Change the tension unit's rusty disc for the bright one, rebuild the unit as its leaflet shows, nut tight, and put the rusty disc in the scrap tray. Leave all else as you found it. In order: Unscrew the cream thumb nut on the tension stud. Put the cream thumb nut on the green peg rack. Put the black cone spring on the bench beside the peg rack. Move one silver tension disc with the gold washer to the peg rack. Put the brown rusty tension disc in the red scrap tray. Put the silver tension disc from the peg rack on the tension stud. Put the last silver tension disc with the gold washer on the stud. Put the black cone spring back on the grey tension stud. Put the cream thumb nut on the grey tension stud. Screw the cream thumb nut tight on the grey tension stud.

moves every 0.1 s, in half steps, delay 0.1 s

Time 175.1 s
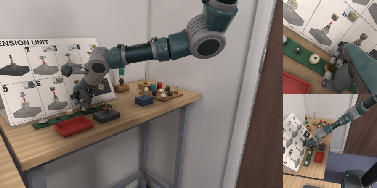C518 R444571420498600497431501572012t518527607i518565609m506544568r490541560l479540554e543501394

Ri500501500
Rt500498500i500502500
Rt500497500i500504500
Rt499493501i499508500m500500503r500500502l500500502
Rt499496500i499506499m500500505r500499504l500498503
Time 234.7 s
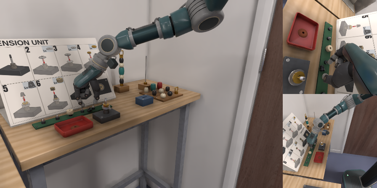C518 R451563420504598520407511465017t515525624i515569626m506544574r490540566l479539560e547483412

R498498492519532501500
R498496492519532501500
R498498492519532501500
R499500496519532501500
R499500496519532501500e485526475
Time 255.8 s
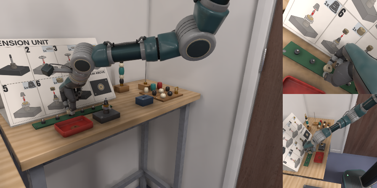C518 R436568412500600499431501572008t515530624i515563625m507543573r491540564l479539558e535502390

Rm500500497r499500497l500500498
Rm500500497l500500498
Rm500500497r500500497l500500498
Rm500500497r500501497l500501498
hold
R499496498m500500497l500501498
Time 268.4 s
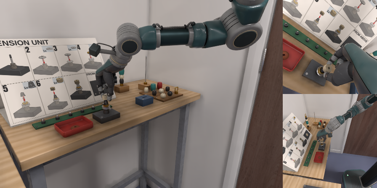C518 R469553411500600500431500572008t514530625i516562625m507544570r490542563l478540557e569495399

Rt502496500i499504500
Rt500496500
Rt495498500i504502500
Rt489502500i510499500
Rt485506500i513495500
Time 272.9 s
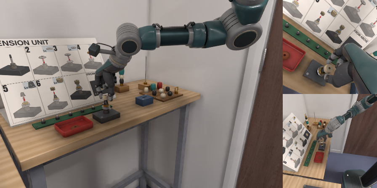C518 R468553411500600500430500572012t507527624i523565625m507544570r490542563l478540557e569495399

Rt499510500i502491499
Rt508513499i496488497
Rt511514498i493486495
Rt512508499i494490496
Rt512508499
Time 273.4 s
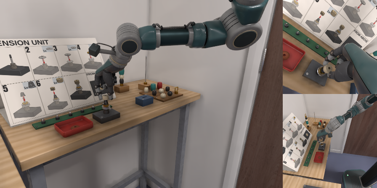C518 R468553411500600500431500572000t502536624i527557625m507544570r490542563l478540557e569495399

Rt513508498i495490496
Rt513510497i495490495
Rt513511496i494489495
Ri494489495
Rt511514495i495487495
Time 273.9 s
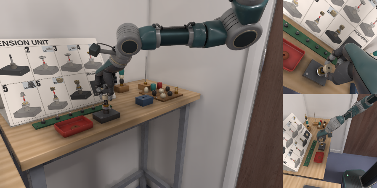C518 R468553411500600500431500572006t509532625i522561625m507544570r490542563l478540557e569495399

hold
hold
Rt502500500i498501500
Rt501496500i498504500
Ri499505500
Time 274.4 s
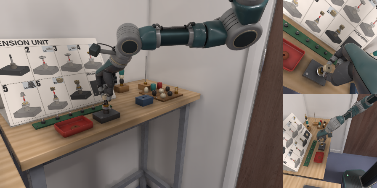C518 R468553411500600500431500572009t515529625i516563625m507544570r490542563l478540557e569495399

Rt496497499i503503499
Rt490501500i509499500
Rt485505500i513495500
Rt487507500i512493500
Rt495509499i505492499
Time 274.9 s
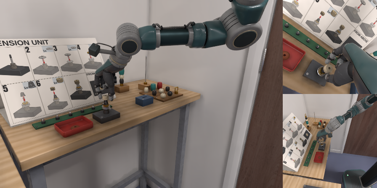C518 R468553411500600500430500572010t504529625i526563625m507544570r490542563l478540557e569495399

R501500498t505511499i498489498
Rt511513498i493487496
Rt513509499i494490497
hold
Ri495490496
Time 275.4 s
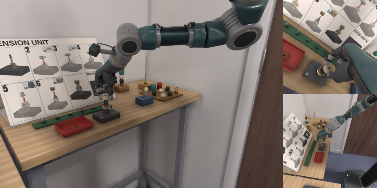C518 R468553411500600500431500572000t503536624i527557625m507544570r490542563l478540557e569495399

Rt511509498i494490496
Rt512510497i494489495
Rt512511496i494489495
Rt512513496i495488495
Rt511514495
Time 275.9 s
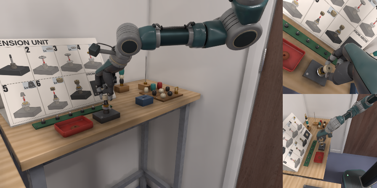C518 R468553411500600500430500572006t508531625i520561626m507544570r490542563l478540557e569495399

Rt510515495
Rt504500500i498500500
Rt502498500i499502500
Rt501496500i499504500
Rt498497499i501503499
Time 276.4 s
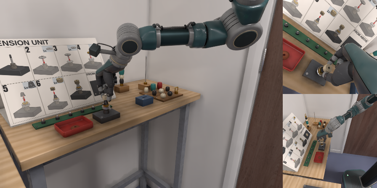C518 R469553411500600500431500572011t516529625i515564626m507544570r490542563l478540557e569495399

Rt492499499i506501499
Rt486503500i511497500
Rt485507500i513493500
Rt492508500i509492500
Rt501510499i501490498
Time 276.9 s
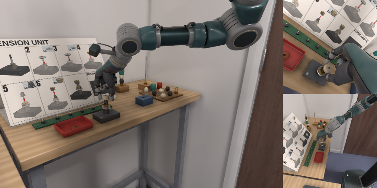C518 R468553411500600500431500572008t501531625i528562625m507544570r490542563l478540557e569495399

Rt509513499i495488497
Rt511513498i493487496
Rt512508499i494490497
hold
Rt512508498i494490496
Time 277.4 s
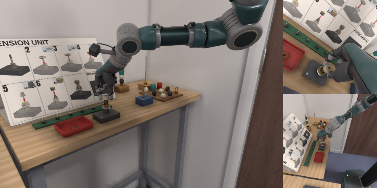C518 R468553411500600500431500572000t504536625i527557625m507544570r490542563l478540557e569495399

Rt512510497i494490495
Rt512511496i494490495
Rt512512496i495489495
Rt511514495i495487495
Rt510515495
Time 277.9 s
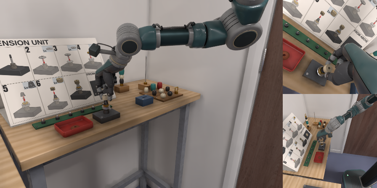C518 R468553411500600500431500572007t510531625i519562626m507544570r490542563l478540557e569495399

hold
Rt502499500i500501500
Rt501496500i500504500
Rt500496499
Rt495498499i504502499
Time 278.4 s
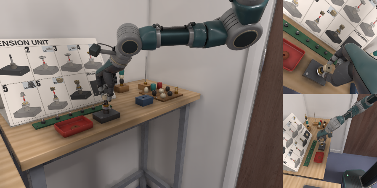C518 R469553411500600500431500572012t516528625i515565626m507544570r490542563l478540557e569495399

Rt488502500i510498500
Rt485506500i513495500
Rt489508500i511493500
Rt497509500i504492499
Rt506511499i497489497
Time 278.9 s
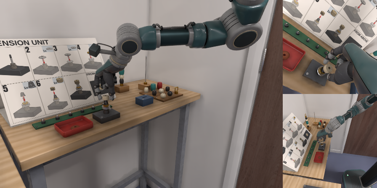C518 R468553411500600500431500572005t501532624i529560625m507544570r490542563l478540557e569495399

Rt511513498i493486496
Rt512508499i494490497
hold
Rt511508499i494491496
Rt511510497i494490495
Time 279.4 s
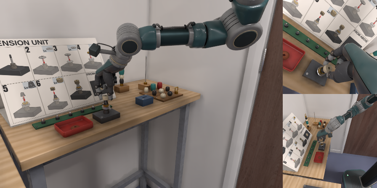C518 R468553411500600500431500572001t505535625i527557625m507544570r490542563l478540557e569495399

Rt512511496i494490495
Rt512512496i495489495
Rt511513495i495488495
Rt510514495
hold
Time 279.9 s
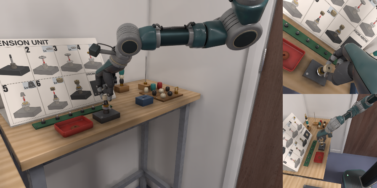C518 R468553411500600500431500572007t513531625i518562625m507544570r490542563l478540557e569495399

Rt502500500i499500500
Rt501497500i499503500
Rt500496500i499504500
Rt497497499i502503499
R499500498t491500500i508500500
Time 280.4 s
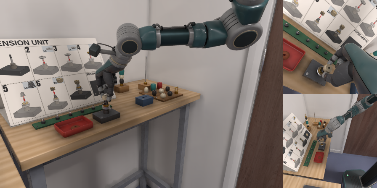C518 R468553411500600500431500572013t516527625i515565625m507544570r490542563l478540557e569495399

Rt486504500i513496500
Rt486507500i512493500
Rt493508499i506492499
Rt503511499i499490498
Rt510513499i494487497
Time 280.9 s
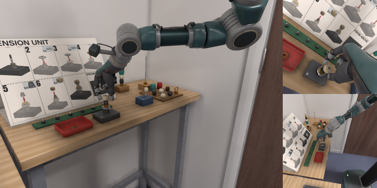C518 R468554411500600500431500572003t500534624i529559625m507544570r490542563l478540557e569495399

Rt511513498i493487496
Rt512508499i494491497
Rt512508499
Rt512509498i495490496
Rt512510497i495490495
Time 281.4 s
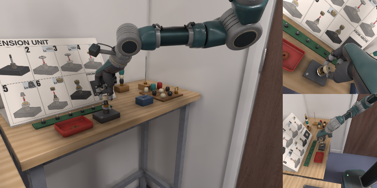C518 R468553411500600500431500572003t505534625i525558626m507544570r490542563l478540557e569495399

Rt512512496i495489495
Ri495488495
Rt510514495
hold
hold
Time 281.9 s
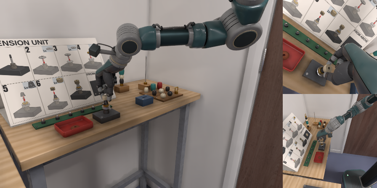C518 R468554411500600500431500572007t514531625i517562625m507544570r490542563l478540557e569495399

Rt502498500i499502500
Rt501495500i499505500
Rt499496500
Rt494498499i505502499
Rt488503500i511498500
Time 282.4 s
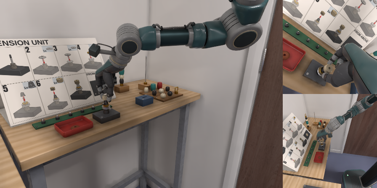C518 R468554411500600500430500572014t515527625i516566625m507544570r490542563l478540557e569495399

Rt485506500i513494500
Rt490508500i510493500
Rt499510499i502491499
Rt507512499i495488497
Rt511513498i493486496
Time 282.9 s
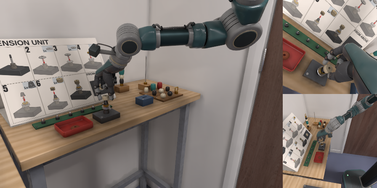C518 R468554411500600500431500572001t501535624i529557625m507544570r490542563l478540557e569495399

Rt512508499i494490496
hold
Rt512508498i494491496
Rt512510497
Rt512511496i494490495
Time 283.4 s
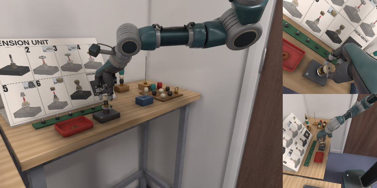C518 R468554411500600500431500572003t505534625i525559625m507544570r490542563l478540557e569495399

Rt513512496i495489495
Rt512513496i495488495
Rt511515495
hold
Rt501500499i499501500
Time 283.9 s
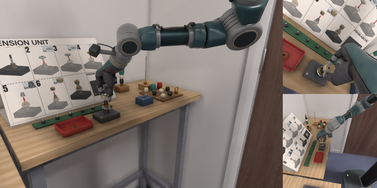C518 R468554411500600500431500572008t515530625i516562625m507544570r490542563l478540557e569495399

Rt500496500i499504500
Rt499496500i499504500
Rt496497500i503503500
Rt490501500i509499500
Rt485505500i513495500
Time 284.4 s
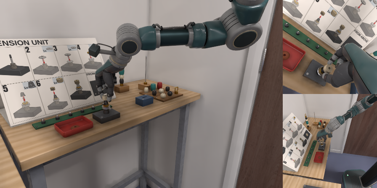C518 R468554411500600500431500572014t514526625i517566625m507544570r490542563l478540557e569495399

Rt487507500i512493500
Rt495509499i505492499
Rt505511499i498489498
Rt510514498i493487496
Rt513509500
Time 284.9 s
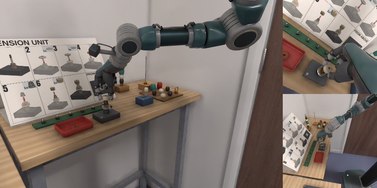C518 R468554411500600500431500572000t502536624i528557625m507544570r490542563l478540557e569495399

Rt512508499
Ri495491496
Rt512509497
Rt512510497i494490495
Rt512512496i494489495
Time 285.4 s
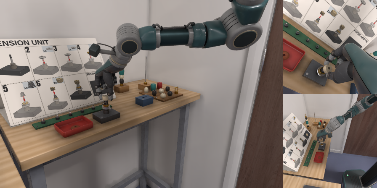C518 R468553411500600500431500572004t506533625i524559625m507544570r490542563l478540557e569495399

Rt512513496
Rt511514495i496487495
Rt510515495
Rt505500500i498500500
Rt502498500i500503500
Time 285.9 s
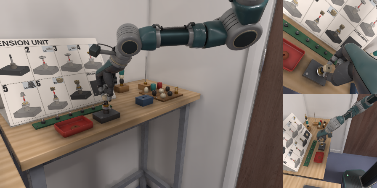C518 R468554411500600500431500572008t515530625i515562625m507544570r490542563l478540557e569495399

Rt500496500i499504500
Rt498497499i501503499
Rt492499500i506501500
Rt487503500i512497500
Rt486507500i514493500
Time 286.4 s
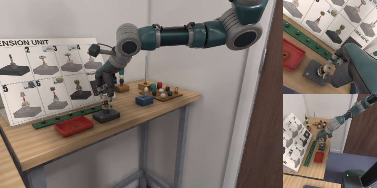C518 R468554411500600500430500572014t511526625i519566625m507544570r490542563l478540557e569495399

Rt492508499i509492499
Rt500510499i500490498
Rt508513499i494488497
Rt511513498i493487496
Rt512508499i495491497
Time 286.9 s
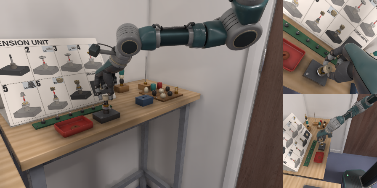C518 R468554411500600500431500572000t502536624i528556625m507544570r490542563l478540557e569495399

Ri495491497
Rt512508498i494491496
Rt512510497
Rt512511496i494490495
Rt512513496i495489495
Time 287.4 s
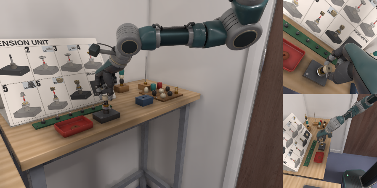C518 R468553411500600500431500572004t507532625i523559625m507544570r490542563l478540557e569495399

Rt511514495i495488495
Rt510515495
hold
Rt503499500i499502500
Rt501496500i499504500
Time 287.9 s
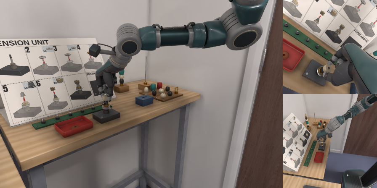C518 R468554411500600500431500572008t515530625i515562625m507544570r490542563l478540557e569495399

Ri500504500
Rt495498500i504502500
Rt489502500i510499500
Rt485506500i513495500
Rt489508500i511493500
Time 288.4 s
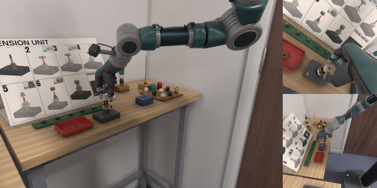C518 R468554411500600500431500572013t508527625i522565625m507544570r490542563l478540557e569495399

Rt497509499i504491499
Rt506512498i497488497
Rt511513498i493486496
Rt512508499i494490497
hold
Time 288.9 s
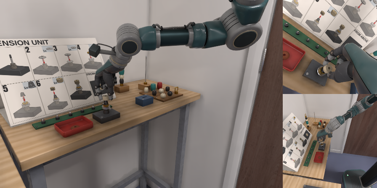C518 R468554411500600500431500572000t503536624i527556625m507544570r490542563l478540557e569495399

Rt512508498i495491496
Rt511510497i494490495
Rt512511497i494490495
Rt511512496i494489495
Rt511513495i495488495
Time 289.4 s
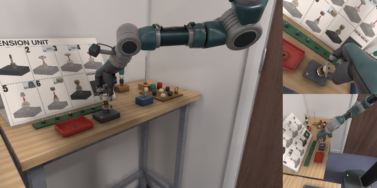C518 R468554411500600500431500572005t508532625i522560625m507544570r490542563l478540557e569495399

Rt510514495
hold
Rt502500500i499501500
Rt501497500i499504500
Rt501496500i500505500
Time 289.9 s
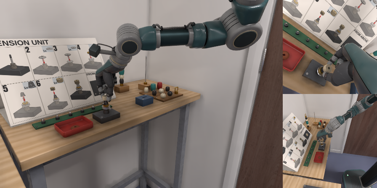C518 R468554411500600500431500572009t515529625i515563625m507544570r490542563l478540557e569495399

Rt498497499i502503499
Rt491500500i508500500
Rt486504500i512496500
Rt486507500i513493500
Rt493509499i507492499
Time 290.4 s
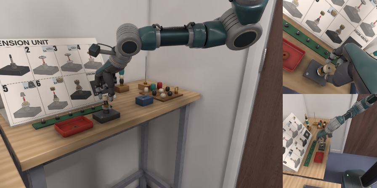C518 R468554411500600500431500572011t505528625i525564625m507544570r490542563l478540557e569495399

Rt502511499i499490498
Rt509513499i493487497
Rt511513498i493487496
Rt512508499i494491497
Rt512508498
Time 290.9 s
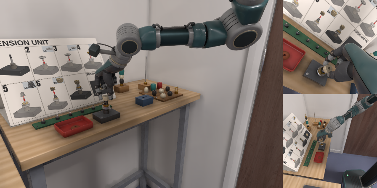C518 R468553411500600500431500572000t502536624i527557625m507544570r490542563l478540557e569495399

Rt513508498i495491496
Rt512510497i495490495
Rt512512496i495489495
Ri495488495
Rt510514495i496487495
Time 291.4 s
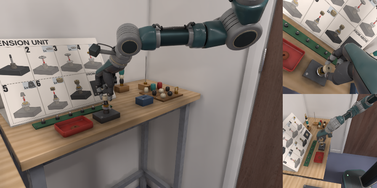C518 R468553411500600500431500572006t510532625i521561625m507544570r490542563l478540557e569495399

hold
hold
Rt502498499i499503500
Rt501495500i499505500
Rt499496500i500505500
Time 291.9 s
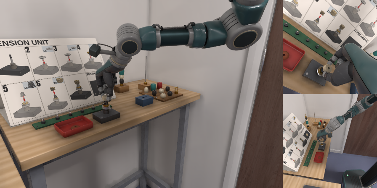C518 R468554411500600500431500572009t516529624i515563625m507544570r490542563l478540557e569495399

Rt493498500i505502500
Rt487502500i511498500
Rt485506500i513494500
Rt490508500i510492500
Rt499510500i502491499
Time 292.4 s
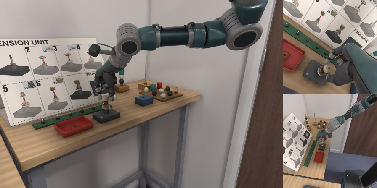C518 R468554411500600500431500572009t502530625i527563625m507544570r490542563l478540557e569495399

Rt507513499i495488497
Rt511514498i493486496
Rt512508499i494490497
Rt513508498i495490496
hold
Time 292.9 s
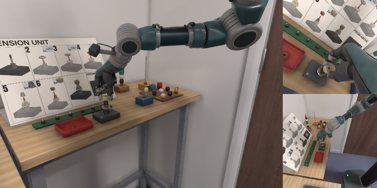C518 R468553411500600500431500572000t503536625i527557626m507544570r490542563l478540557e569495399

Rt512510497i495490495
R501500496t512511497i494489495
Rt513512496i494489495
Ri495488495
Rt510515495
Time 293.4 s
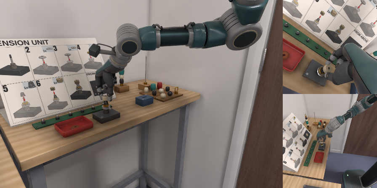C518 R468554411500600500431500572007t511531625i520561626m507544570r490542563l478540557e569495399

Ri499486495
Rt502499500i498501500
Rt501496500i499504500
Rt500495500i499504500
Rt496497499i503502499
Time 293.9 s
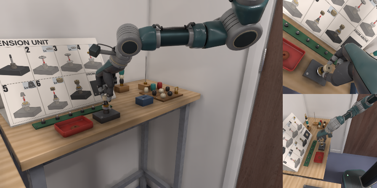C518 R468554411500600500431500572011t516528625i515565625m507544570r490542563l478540557e569495399

Rt490501499i509499499
Rt485505500i513496500
Rt487507500i512494500
Rt495509500i505492500
Rt505512499i498489498
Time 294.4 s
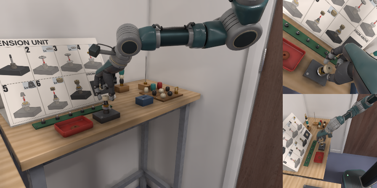C518 R468554411500600500431500572007t500531625i529561625m507544570r490542563l478540557e569495399

Rt510514498i493486496
Rt513509499i494490497
hold
Ri495491496
Rt512509497i495490495
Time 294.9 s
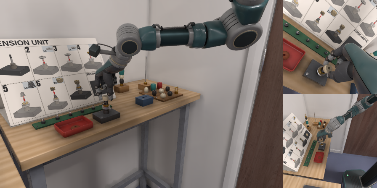C518 R468554411500600500431500572001t504535625i526558626m507544570r490542563l478540557e569495399

Rt512510497i494489495
Rt512511496i494489495
Rt512513496
Rt511514495i496487495
Rt510515495
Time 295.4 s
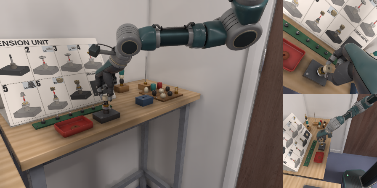C518 R468554411500600500431500572007t510531625i519562625m507544570r490542563l478540557e569495399

Rt505500500i498500500
Rt502498500i499503500
Rt500496500i499505500
Rt498497499i501503499
Rt493499499i507501499
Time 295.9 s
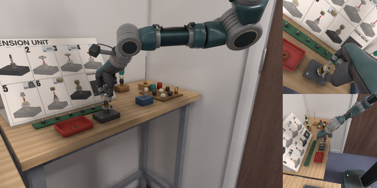C518 R468554411500600500431500572013t516527625i515566625m507544570r490542563l478540557e569495399

Rt487503500i512496500
Rt486507500i513493500
Rt491508500i508492500
Rt500511500i500491499
Rt508513499i494488497
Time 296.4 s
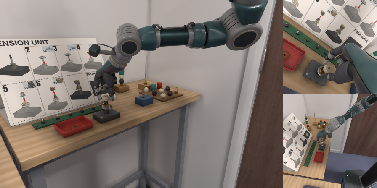C518 R468554411500600500431500572004t500533624i530559625m507544570r490542563l478540557e569495399

Rt511513498i493487496
Rt512508499i495490497
Ri495491496
Rt512508498
Rt512510497i494490495
